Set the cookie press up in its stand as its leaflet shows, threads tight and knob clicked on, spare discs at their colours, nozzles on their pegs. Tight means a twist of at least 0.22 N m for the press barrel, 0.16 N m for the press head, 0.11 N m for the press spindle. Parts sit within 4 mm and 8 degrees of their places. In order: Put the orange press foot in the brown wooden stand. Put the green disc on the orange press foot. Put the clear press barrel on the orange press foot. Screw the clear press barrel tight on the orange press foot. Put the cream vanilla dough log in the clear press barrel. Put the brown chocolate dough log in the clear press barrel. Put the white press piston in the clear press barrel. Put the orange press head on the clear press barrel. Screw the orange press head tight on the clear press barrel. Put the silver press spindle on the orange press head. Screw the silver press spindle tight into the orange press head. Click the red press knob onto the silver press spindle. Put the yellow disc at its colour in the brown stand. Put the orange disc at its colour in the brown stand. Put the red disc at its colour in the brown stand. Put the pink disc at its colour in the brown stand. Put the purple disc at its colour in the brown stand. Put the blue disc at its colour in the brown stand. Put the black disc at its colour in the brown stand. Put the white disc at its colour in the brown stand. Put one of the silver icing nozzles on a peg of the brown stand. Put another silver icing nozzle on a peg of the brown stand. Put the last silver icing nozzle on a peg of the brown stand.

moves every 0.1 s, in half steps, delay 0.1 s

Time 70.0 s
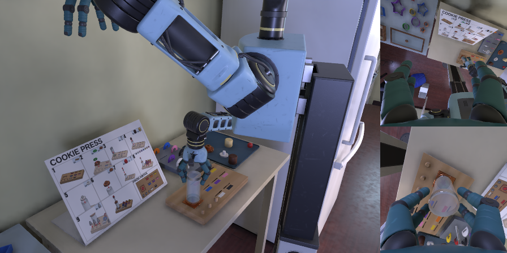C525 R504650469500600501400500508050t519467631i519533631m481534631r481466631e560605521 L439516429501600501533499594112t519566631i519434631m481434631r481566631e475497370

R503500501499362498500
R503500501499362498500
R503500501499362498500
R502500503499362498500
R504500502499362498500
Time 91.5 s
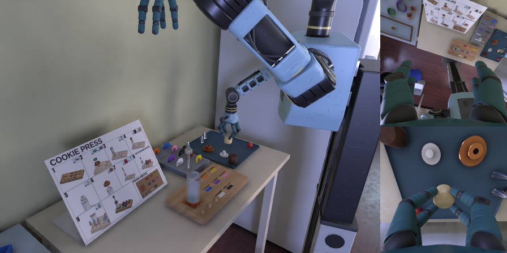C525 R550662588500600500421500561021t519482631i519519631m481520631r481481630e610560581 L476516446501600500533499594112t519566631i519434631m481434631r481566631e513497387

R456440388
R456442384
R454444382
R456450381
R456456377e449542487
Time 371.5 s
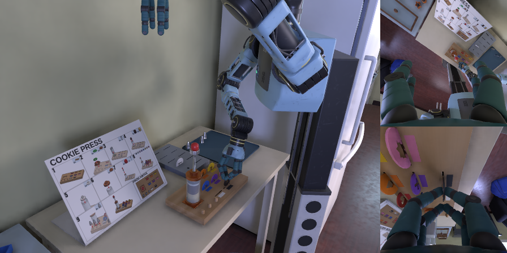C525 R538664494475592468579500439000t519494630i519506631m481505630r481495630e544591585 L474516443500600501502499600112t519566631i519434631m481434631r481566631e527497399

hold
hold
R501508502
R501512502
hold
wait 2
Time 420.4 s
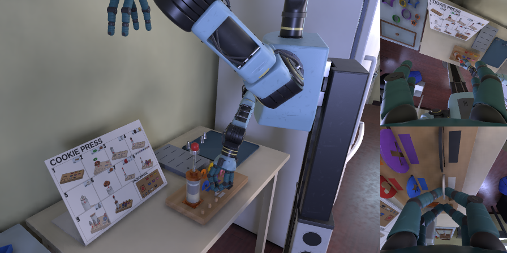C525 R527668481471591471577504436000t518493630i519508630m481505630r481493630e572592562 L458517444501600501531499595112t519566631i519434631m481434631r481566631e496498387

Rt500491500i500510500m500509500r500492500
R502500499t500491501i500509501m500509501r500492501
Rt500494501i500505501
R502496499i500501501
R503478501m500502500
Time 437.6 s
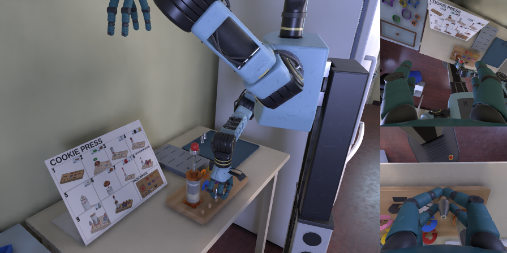C525 R529668468501600500439501421000t519492628i519505627m481517630r481484630e561603538 L458517444501600501531499595112t519566631i519434631m481434631r481566631e496498387

R500524500
R500516500
hold
hold
hold
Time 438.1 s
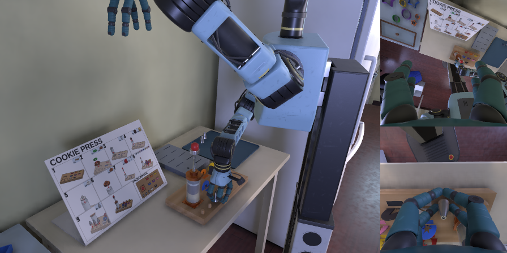C525 R529672468501600500439501421000t519492628i519505627m481517630r481484630e561604537 L458517444501600501531499595112t519566631i519434631m481434631r481566631e496498387

Rt500501500i500497499m500486495
Rt500497501i500503501m500492497r500509497
Rt500488503i500514504m500502500r500498500
Rt500482503i500521504m500510501r500490501
Rt500484502i500520503m500511501r500489500
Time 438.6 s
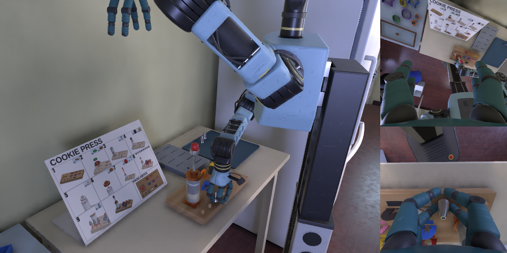C525 R529672468501600500439500421009t519486630i519511629m481518630r481482631e561604537 L458517444501600501531499595112t519566631i519434631m481434631r481566631e496498387

R503500501m500510501r500489501
Rm500505500r500495500
hold
hold
Rr500501500
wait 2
R502476499
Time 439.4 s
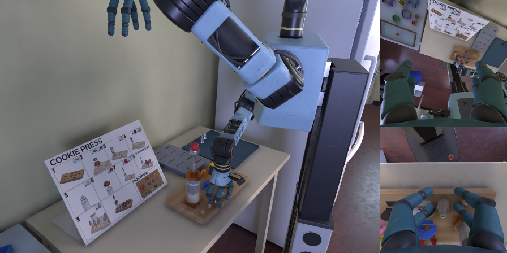C525 R529672468501600500439500421039t519473631i519527631m481528631r481472631e561604537 L458517444501600501531499595112t519566631i519434631m481434631r481566631e496498387

R500450500
R501424502
R503410508
R503406531500502500500
R499408562502506499500
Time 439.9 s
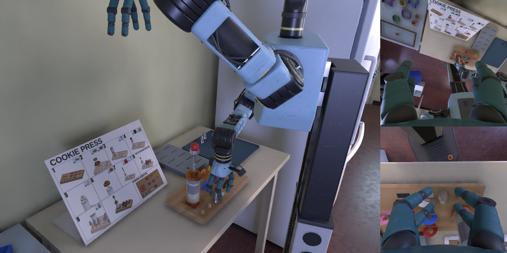C525 R529660468500600500439500421039t519473631i519528631m481528631r481473631e561603539 L458517444501600501531499595112t519566631i519434631m481434631r481566631e496498387

R495424593502508499500
R491442614502512499500e521460590
R491464626502512499500 L504498502
R490480631502514499500
R492492635502516499500
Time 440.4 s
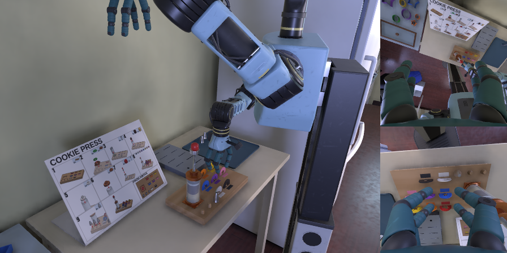C525 R527645488500600499434500425039t519473631i519528631m481528631r481473631e564596555 L458517444501600501531499595112t519566631i519434631m481434631r481566631e496498387

R495498635502518499500
R497502634503518501500
R497504634503518501500
R496506633501518502500
R494508634500518500500
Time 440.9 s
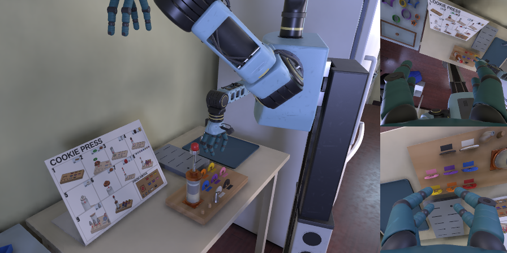C525 R525644517501600500425500434039t519473631i519528631m481528631r481473631e577582573 L458517444501600501531499595112t519566631i519434631m481434631r481566631e496498387

R494512629500518500500
R493514627502518499500
R491516628503518501500
R492518630503518501500
R492522630501518502500
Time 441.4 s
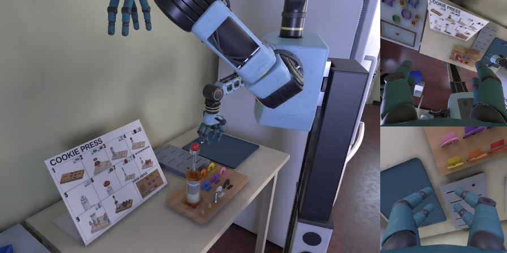C525 R523647546501600500417501445039t519473631i519528631m481528631r481473631e586567582 L458517444501600501531499595112t519566631i519434631m481434631r481566631e496498387

R490524627501516502500
R491524626501516502500
R493524625501514502500
R494526622503514501500
R493526617502512499500
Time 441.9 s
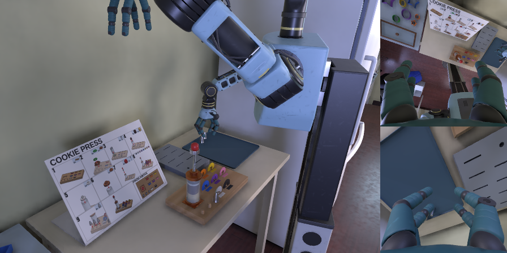C525 R521653575500600499410500456039t519473631i519528631m481528631r481473631e588562583 L458517444500600501531499595112t519566631i519434631m481434631r481566631e496498387

R493526606
R494526591503506501500
R498530565
R498530542
R498522520
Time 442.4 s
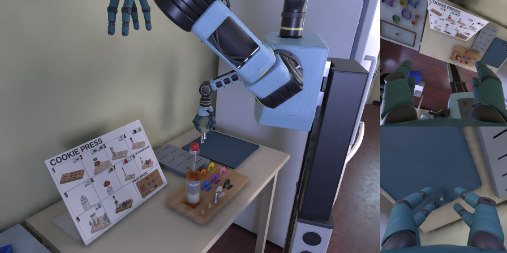C525 R519659597501600499408500462039t519473631i519528631m481528631r481473631e584567582 L458517445500600501531499595112t519566631i519434631m481434631r481566631e496498387

R500510507
hold
hold
R502500496500500500500
hold
R502498499
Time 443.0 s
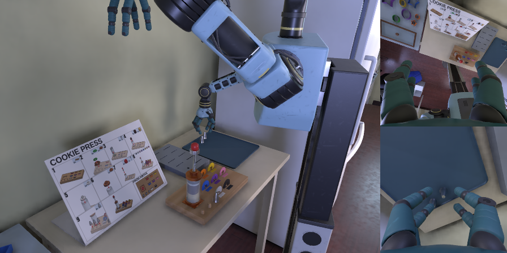C525 R519662600501600500408501462039t519473631i519528631m481528631r481473631e583569581 L458517444501600501531499595112t519566631i519434631m481434631r481566631e496498387

hold
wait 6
R501498494
hold
hold
hold
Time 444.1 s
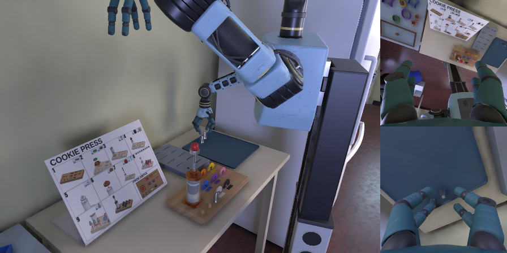C525 R519662600501600500408501462039t519473631i519528631m481528631r481473631e583569581 L458517444501600501531499595112t519566631i519434631m481434631r481566631e496498387

R501518494r500501500
R502536492t500504499i500494499m500494499r500507498
R504548491t500503500i500497500m500497500r500503500
R503546493t500505499i500492499m500492499r500508498
R501540494t500499501i500501501m500500501r500499501
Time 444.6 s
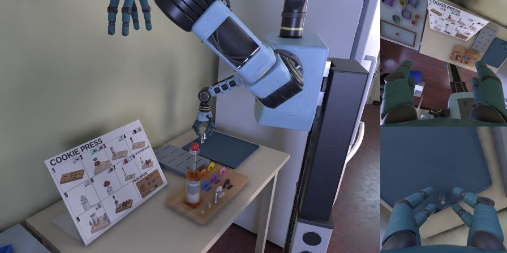C525 R519668599501600500408501462033t519475631i519524630m481525631r481477631e581572579 L458517444501600501531499595112t519566631i519434631m481434631r481566631e496498387

R501536497t500500501i500501501
R501532497m500502501r500497501
R502530496m500501500
R502522499
R502512499
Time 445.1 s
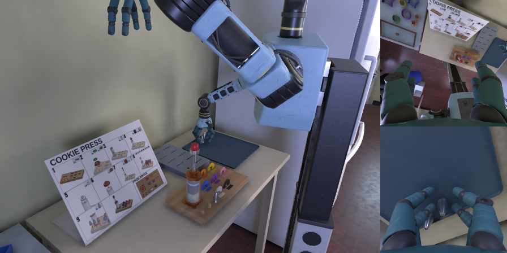C525 R519677599501600500408500462033t519476632i519524631m481524631r481476631e578577576 L458517444500600501531499595112t519566631i519434631m481434631r481566631e496498387

R503504501
hold
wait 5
R502498499
R501498502
hold
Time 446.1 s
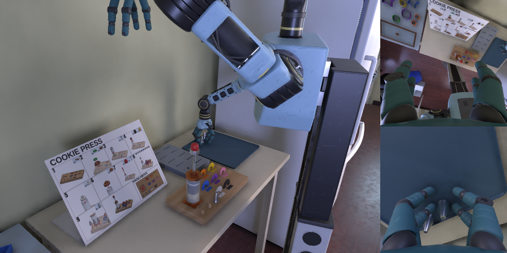C525 R519678599501600500408501462033t519476632i519524631m481524631r481476631e577578576 L458517444501600501531499595112t519566631i519434631m481434631r481566631e496498387

R500500500
hold
hold
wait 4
Rt500506500i500489500m500489500r500511500
hold
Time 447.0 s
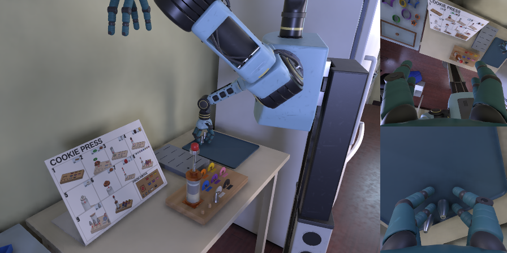C525 R519678600501600500408501462033t519476632i519524631m481524631r481476631e577579575 L458517444501600501531499595112t519566631i519434631m481434631r481566631e496498387

Rt500506500i500494500m500493500r500505500
Rt500506500i500495500m500500499
Rt500503499i500496498m500495498r500506498
R502498499t500505497i500491496m500489496r500512496
Rt500507496i500487494m500484494r500517494
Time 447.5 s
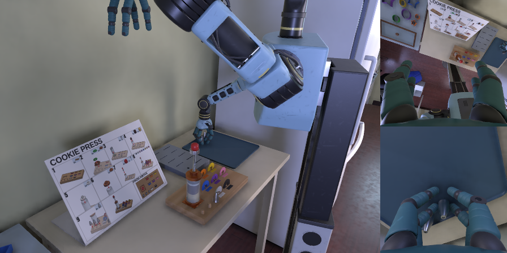C525 R519678600501600500408501462013t519485631i519514631m481518631r481482631e577579575 L458517444501600501531499595112t519566631i519434631m481434631r481566631e496498387

Rt500508496i500487494m500483493r500518493
Ri500491496
Rt500503499i500496498m500483494
Ri500497499
hold
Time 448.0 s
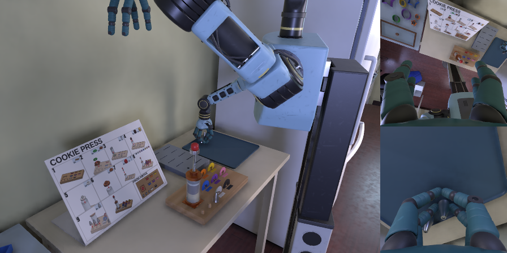C525 R519678600501600500408501462000t519491628i519504626m481517631r481483631e577579575 L458517444501600501531499595112t519566631i519434631m481434631r481566631e496498387

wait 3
Rr500517493
Rt500501500m500484494
hold
hold
Rr500516493
Ri500498499
Rr500516494
hold
hold
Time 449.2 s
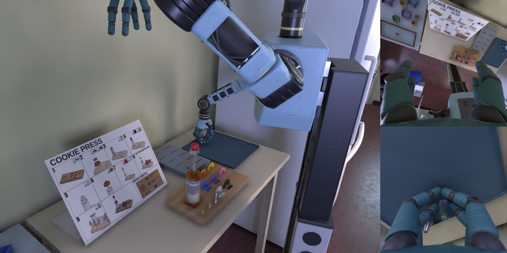C525 R519678600501600500408501462000t519490628i519504627m481517631r481483631e577579575 L458517444501600501531499595112t519566631i519434631m481434631r481566631e496498387

hold
hold
hold
Rm500485494
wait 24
R502476492e507482512
R504456481
R513446457
R523450431
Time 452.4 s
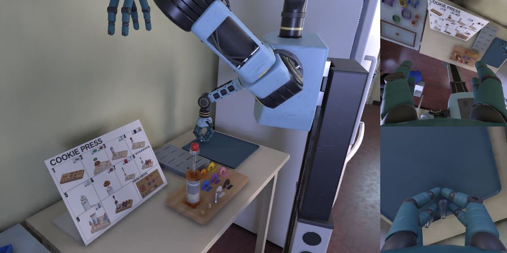C525 R519674598500600500408501462000t519490628i519504627m481517631r481483631e578576577 L458517444501600501531499595112t519566631i519434631m481434631r481566631e496498387

R534456403
R541460385
R543466376
R544470374
R544474374
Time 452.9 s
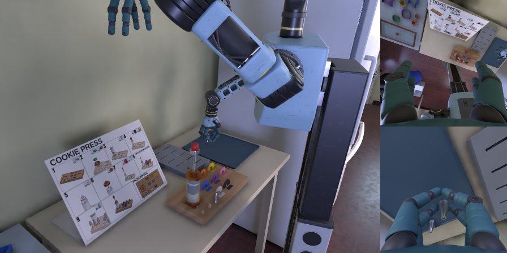C525 R526665576500600501408501462000t519490628i519504627m481517631r481483631e589566582 L458517444501600501531499595112t519566631i519434631m481434631r481566631e496498387

R544476374
R546478374
R547478371
R543478369
R541480366
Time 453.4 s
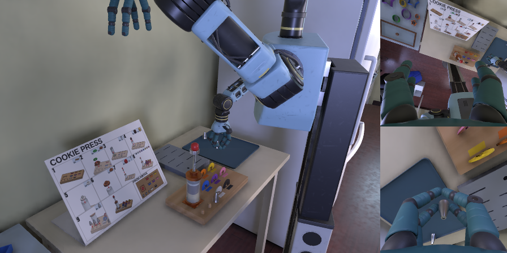C525 R536660549500600501408501462000t519490628i519504627m481517631r481483631e593564582 L458517444501600501531499595112t519566631i519434631m481434631r481566631e496498387

R538482365
R538484368
R532486367
R528486367e481582451
R522486366e473588439
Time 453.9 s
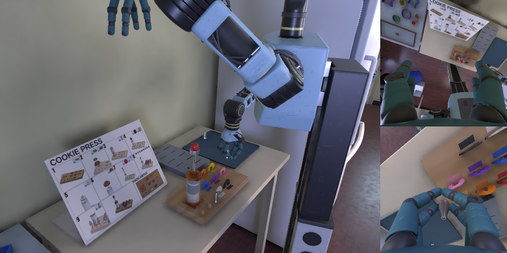C525 R544656520500600500408501462000t519490628i519504627m481517631r481484631e592576576 L458517444501600501531499595112t519566631i519434631m481434631r481566631e496498387

R518484366
R509486364
R498488365
R484492369
R472494373
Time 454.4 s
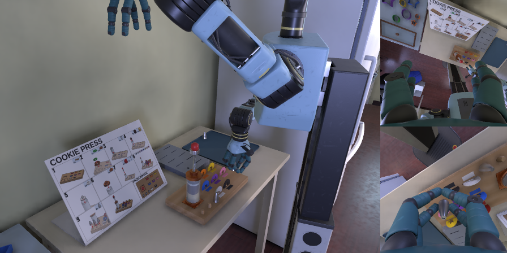C525 R546654490501600500408501462000t519490628i519504627m481517631r481484631e586596559 L458517444501600501531499595112t519566631i519434631m481434631r481566631e496498387

R458498377
R446504383
R430514400
R421522420
R419528442
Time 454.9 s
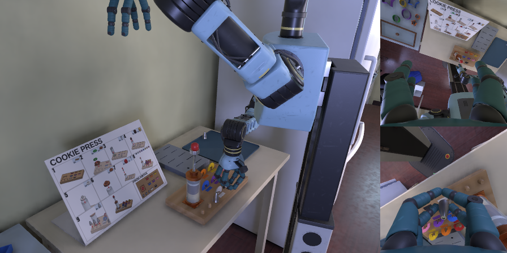C525 R535655465501600501408501462000t519490628i519504627m481517631r481484631e573607533 L458517444501600501531499595112t519566631i519434631m481434631r481566631e496498387

R424532462
R444536478
R465536489
R482526497
R494516501
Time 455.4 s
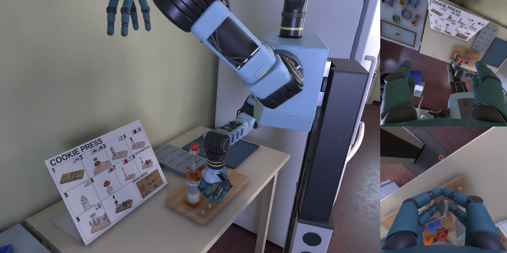C525 R521662457501600501408502462000t519490628i519504627m481517631r481484631e563607522 L458517444501600501531499595112t519566631i519434631m481434631r481566631e496498387

hold
R501502502
hold
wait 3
R503500505
hold
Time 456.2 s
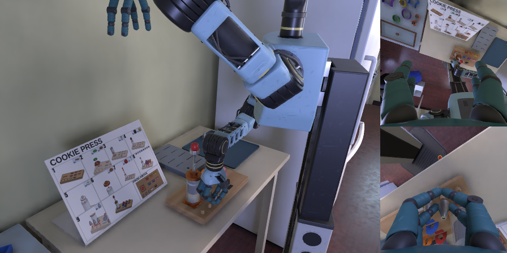C525 R520664457501600500408501462000t519490628i519504627m481517631r481484631e563607522 L458517444501600501531499595112t519566631i519434631m481434631r481566631e496498387

hold
hold
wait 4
R503510501
R503520498
R503528498
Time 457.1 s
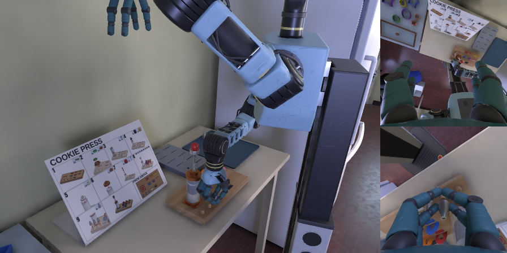C525 R521664458501600500408501462000t519490628i519504627m481517631r481484631e563607522 L458517444501600501531499595112t519566631i519434631m481434631r481566631e496498387

R503528498
R502528499
R500526500
R500518500
R500510500
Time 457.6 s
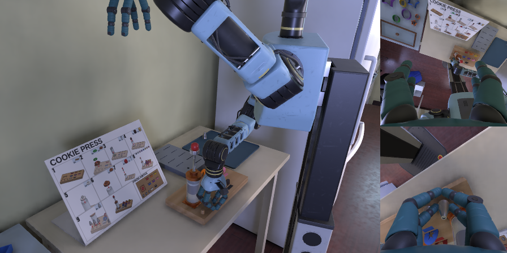C525 R521671457501600500408501462000t519490628i519504627m481517631r481483631e563607521 L458517444501600501531499595112t519566631i519434631m481434631r481566631e496498387

hold
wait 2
Rr500516494
Rt500497501i500504501m500491497r500510496
Rt500489502i500515504m500502499r500498499
Rt500483503i500522505m500510501r500490500
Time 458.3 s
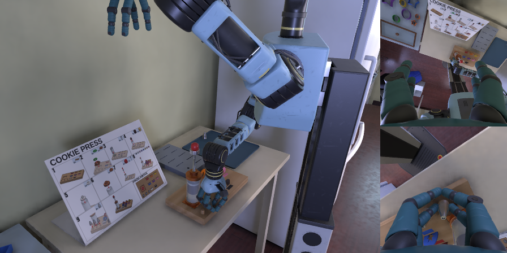C525 R521672457501600500408501462000t519490628i519504627m481516631r481483631e563607520 L458517444501600501531499595112t519566631i519434631m481434631r481566631e496498387

Ri500520504m500512501r500489500
Rm500510501r500490500
Rm500505500r500495500
Ri500503500r500499500
hold
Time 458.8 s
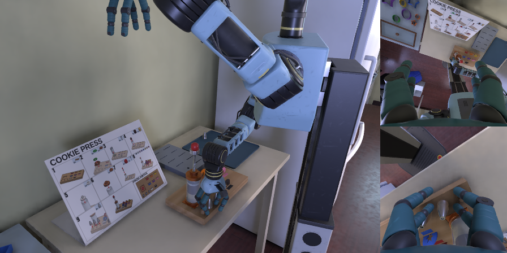C525 R520672457501600500408501462037t519473631i519526631m481528631r481471631e563607520 L458517444501600501531499595112t519566631i519434631m481434631r481566631e496498387

hold
R501474502e491498508
R503446501
R506420501
R515406505
R537402522500498500500
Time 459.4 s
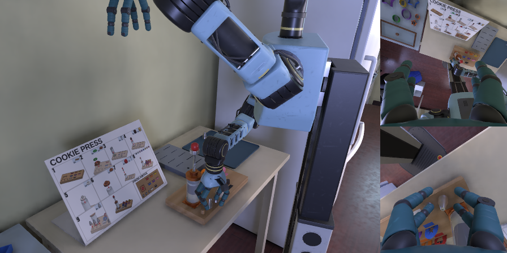C525 R521664457500600500408500462038t519473631i519527631m481528631r481472631e562607522 L458517444501600501531499595112t519566631i519434631m481434631r481566631e496498387

R563408543500496500500
R577430570502494499500
R579452592502492499500
R567472611502492499500
R554484624502492499500
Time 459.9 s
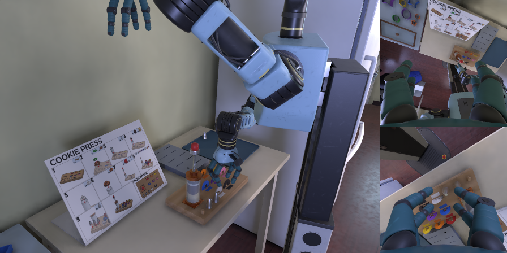C525 R532647467499600499409499459038t519473631i519527631m481528631r481472631e570607534 L458517444501600501531499595112t519566631i519434631m481434631r481566631e496498387

R535492634503490498500
R521498638503490498500
R510502640503488498500
R504504639502488499500
R500506639502488499500
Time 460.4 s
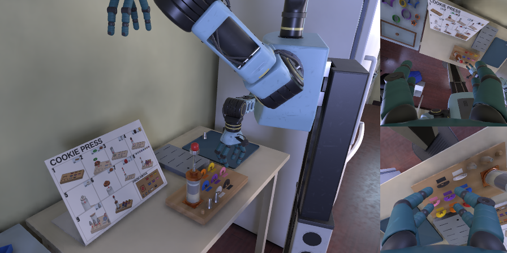C525 R539645496500600500412500452038t519473631i519527631m481528631r481472631e582595560 L458517444501600501531499595112t519566631i519434631m481434631r481566631e496498387

R497508641502488499500
R493508639502488499500
R491506636500488500500
R488506635501488502500
R486508639501488502500
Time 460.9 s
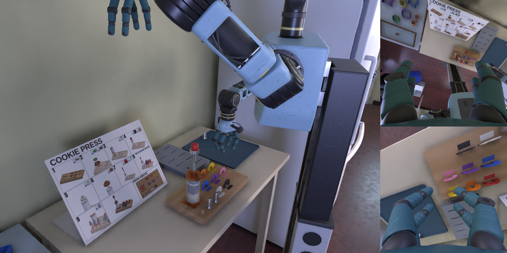C525 R538647527501600500417501444038t519473631i519527631m481528631r481472631e591572579 L458517444501600501531499595112t519566631i519434631m481434631r481566631e496498387

R484510637501488502500
R483512635500488500500
R480512633500488500500
R476512631501488502500
R473512630503488501500
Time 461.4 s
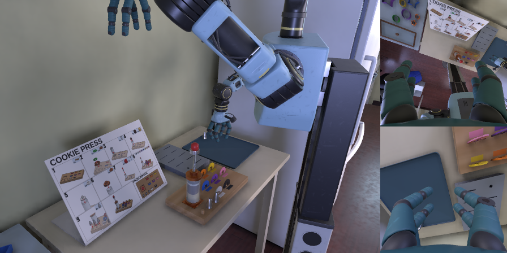C525 R534649557501600499423500436038t519473631i519527631m481528631r481472631e595555584 L458517444500600501531499595112t519566631i519434631m481434631r481566631e496498387

R471512631503490501500
R473518630503490501500
R476522628501490502500
R480526626501490502500
R483528624503492501500
